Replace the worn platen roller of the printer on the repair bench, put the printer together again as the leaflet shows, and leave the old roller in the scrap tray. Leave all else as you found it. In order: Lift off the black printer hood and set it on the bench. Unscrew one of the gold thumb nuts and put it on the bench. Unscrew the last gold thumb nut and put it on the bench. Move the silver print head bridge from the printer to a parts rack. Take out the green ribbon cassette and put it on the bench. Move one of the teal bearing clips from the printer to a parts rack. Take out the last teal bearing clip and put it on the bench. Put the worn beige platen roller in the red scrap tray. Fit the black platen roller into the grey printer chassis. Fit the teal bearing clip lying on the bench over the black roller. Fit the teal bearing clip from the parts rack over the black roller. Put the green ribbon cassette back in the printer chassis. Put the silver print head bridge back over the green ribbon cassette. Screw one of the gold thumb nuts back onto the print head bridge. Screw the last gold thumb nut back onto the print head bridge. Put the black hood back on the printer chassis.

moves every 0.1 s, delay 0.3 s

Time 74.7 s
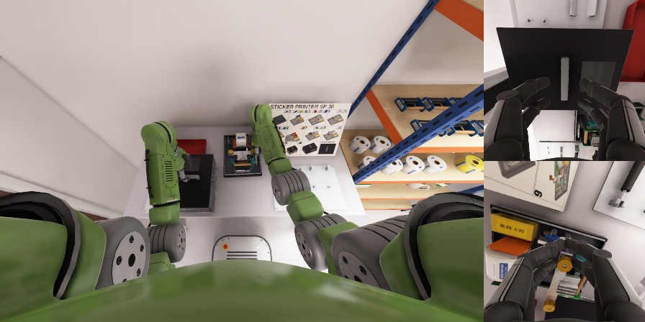C561 R517679366501600501537501407000t518495646i518506646m482517647r482483646e537620291 L436661325499600499499501600046t518531647i518469646m482469647r482531646e449619251 E500560

Rt500534472
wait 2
R500498499
R500497500
R500496500
R500496499
R500495499
R500494499
hold
R500493499
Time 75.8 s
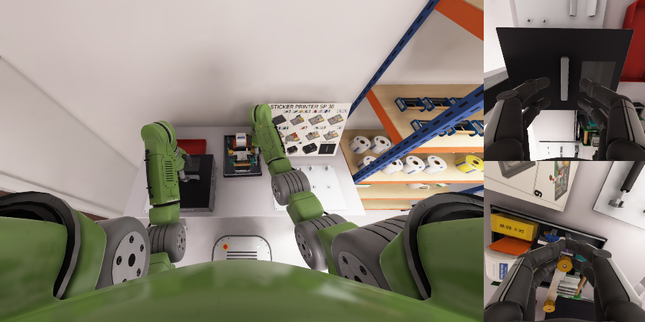C561 R517679366501600501537501407000t518497644i518506645m482516647r482484646e537620291 L436661325499600499499501600046t518531647i518469646m482469647r482531646e449619251 E500560

hold
R500492499
R500491499
R500499498500500500500
hold
R500498498500500501500
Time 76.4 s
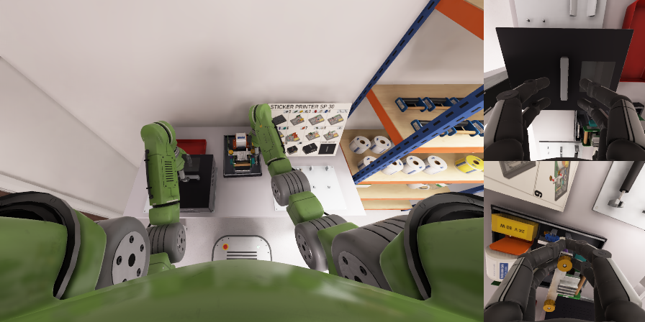C561 R517679365502600501537500407000t518497644i518506645m482516647r482484646e536620290 L436661324499600499499501600046t518531647i518469646m482469647r482531646e449619250 E500560

hold
hold
hold
hold
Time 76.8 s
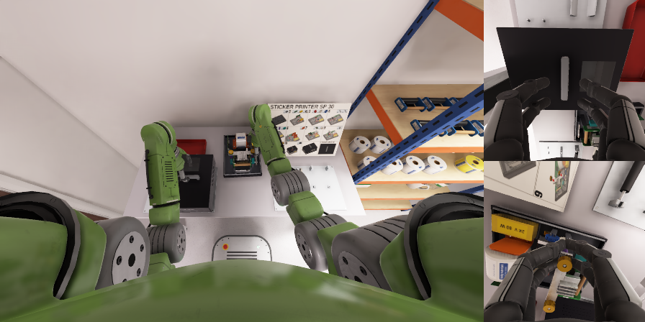C561 R517679366502600502537501407000t518497644i518506645m482516647r482484646e536620291 L436661325499600499499501600046t518531647i518469646m482469647r482531646e449619251 E500560

R500498499500498501500
R500498499500496501500
R500499499500495501500
R500499499500496500500
R500499499500497500500
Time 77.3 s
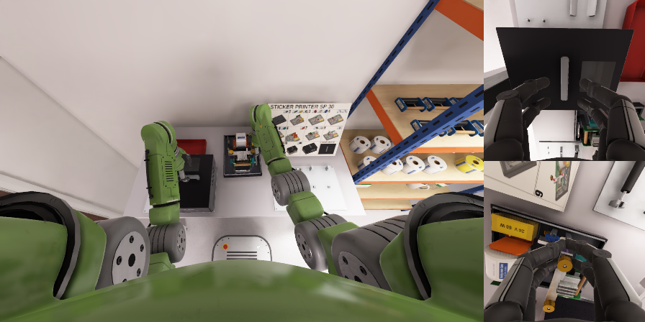C561 R517679366501600501538501408000t518497644i518506645m482517647r482484646e536620291 L436661325499600499499501600046t518531647i518469646m482469647r482531646e449619251 E500560

hold
hold
R500498499500498500500
R500498499500496500500
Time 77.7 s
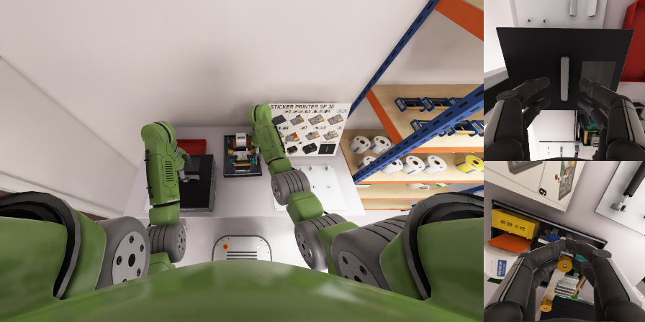C561 R517679366501600501543501410000t518497644i518506645m482517647r482484646e536620291 L436661325499600499499501600046t518531647i518469646m482469647r482531646e449619251 E500560

R500498500500494500500
R500498499500495501500
R500498499500496501500
R500498499500498500500
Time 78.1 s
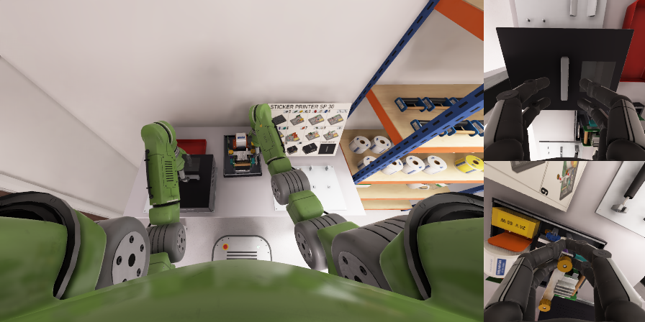C561 R517679366501600501546501411000t518497644i518506645m482516647r482484646e536619291 L436661325499600499499501600046t518531647i518469646m482469647r482531646e449619251 E500560

hold
hold
Rt500533473i500453455m500446455r500552457
Rt500523483i500464471m500456470r500542471
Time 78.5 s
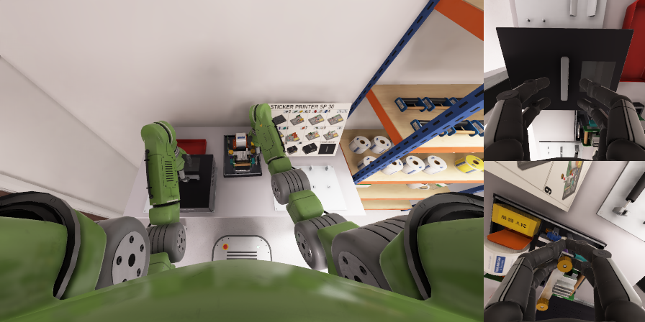C561 R517679366501600501549500413000t518497644i518506645m482517647r482484646e536619292 L436661325499600499499501600046t518531647i518469646m482469647r482531646e449619251 E500560

Rt500499497i500492493m500482491r500517492
Rt500481502i500516501m500505499r500495500
Rt500481503i500520503m500508500r500492501
Rm500508500r500491500
Ri500509501r500494500
Rt500498500i500503500m500502500r500498500
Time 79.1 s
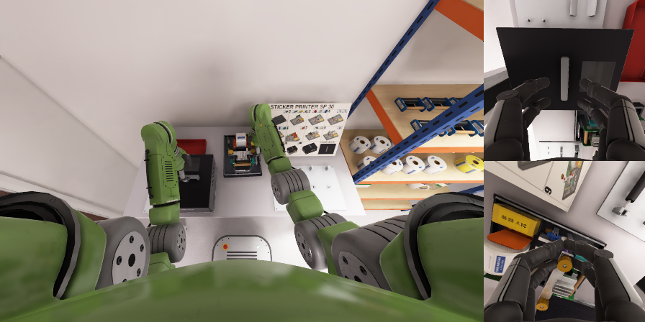C561 R517679366501600501549500413000t518491644i518506643m482518646r482482646e536619292 L436661325499600499499501600046t518531647i518469646m482469647r482531646e449619251 E500560

Rr500501500
Rm500499500r500501500
hold
hold
R500498498t500503499i500496499m500496499r500504499
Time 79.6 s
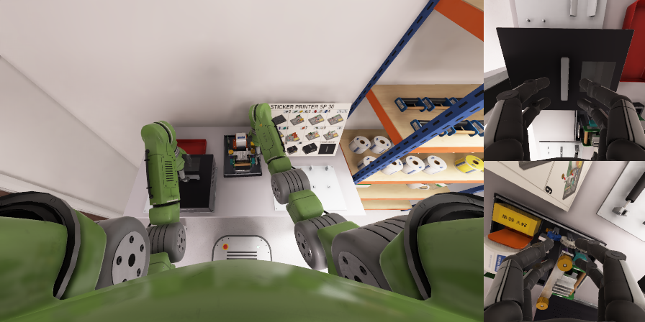C561 R517679366501600501550500413032t518476647i518524647m482525647r482475646e536619292 L436661325499600499499501600046t518531647i518469646m482469647r482531646e449619251 E500560

R500497497500502501500t500512497i500483495m500484495r500517495
R501497497500508501500t500503499i500496499m500496499r500504499
R502498497500515500500t500497501i500504501m500503501r500497501
R502499496500519500500t500494502m500506503r500496502
R502499496500520500500
R502499496500521500500m500501501
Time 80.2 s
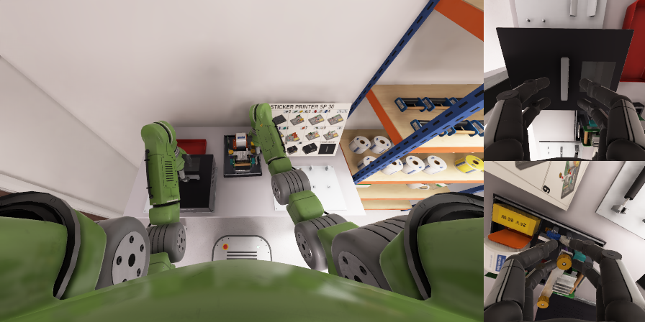C561 R517678366500600501546501411015t518483645i518514644m482518645r482481645e537619291 L436661325499600499499501600046t518531647i518469646m482469647r482531646e449619251 E500560

R501500495500521500500
R500500495500520500500m500499499r500501499
R500500495500520500500
R500499496500520500500
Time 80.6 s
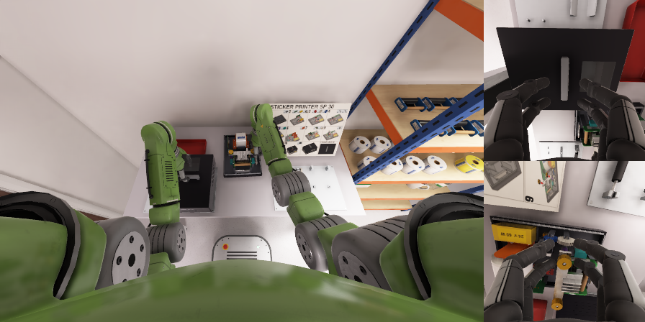C561 R517678365501600501519501402029t518477647i518522646m482524647r482477647e537621290 L436661325499600499499501600046t518531647i518469646m482469647r482531646e449619251 E500560

R500499496500520500500
R500499496500520500500
R499499496500520500500
R499499496500520500500
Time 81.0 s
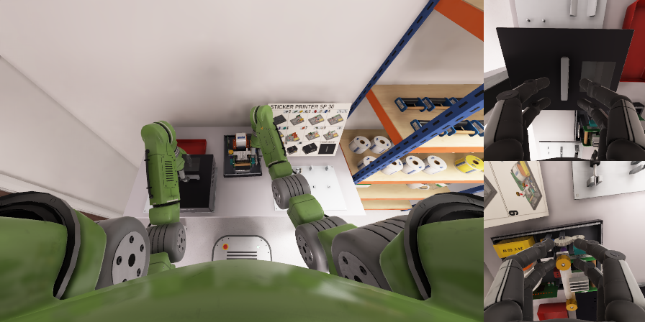C561 R517678363501600501490501401029t518477647i518523646m482522647r482478646e537622289 L436661325499600499499501600046t518531647i518469646m482469647r482531646e449619251 E500560

R499499496500520500500
R500500496500520500500
R499500496500520500500
R499499497500520500500
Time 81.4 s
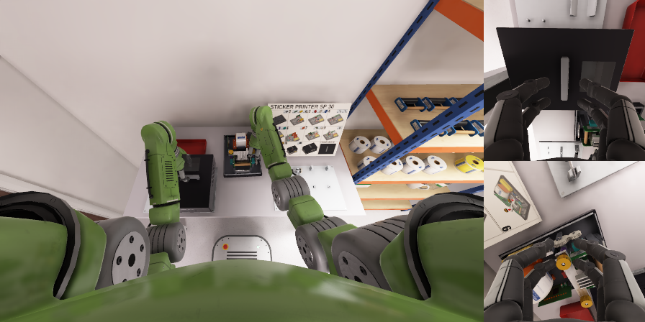C561 R517678362501600501462501408029t518477647i518523646m482522646r482478646e537623288 L436661325499600499499501600046t518531647i518469646m482469647r482531646e449619251 E500560

R498499497500520500500
R498499497500520500500
R498499497500520500500
R499499497500520500500
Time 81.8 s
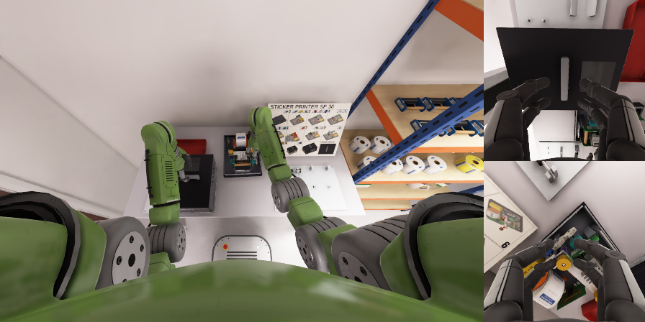C561 R516678361501600500437501422029t518477647i518523646m482522646r482478646e537625287 L436661325499600499499501600046t518531647i518469646m482469647r482531646e449619251 E500560

R499500497500520500500
R498500497500520500500
R497499497500519500500
R497500498500519500500
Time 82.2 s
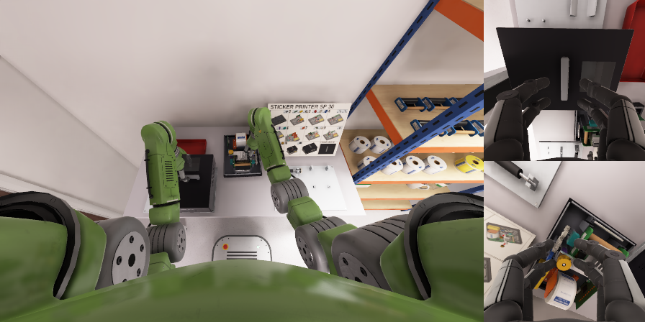C561 R516678361501600500417501444029t518477647i518523646m482522646r482478646e537626287 L436661325499600499499501600046t518531647i518469646m482469647r482531646e449619251 E500560

R497500498500520500500
R497499499500520501500
R497499499500519501500
R499500499500512500500
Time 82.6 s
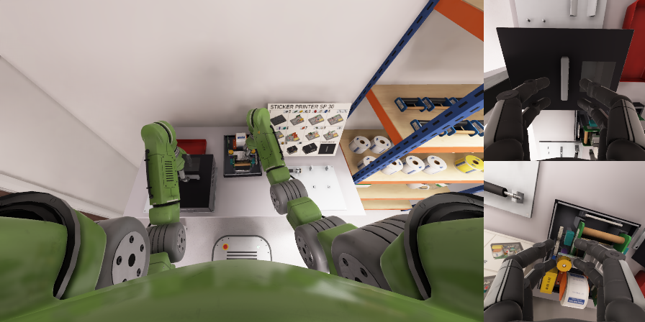C561 R514678360501600499405501469029t518477647i518523646m482522646r482478646e536626286 L436661325499600499499501600046t518531647i518469646m482469647r482531646e449619251 E500560

hold
hold
R500499499500500500500
R500500499
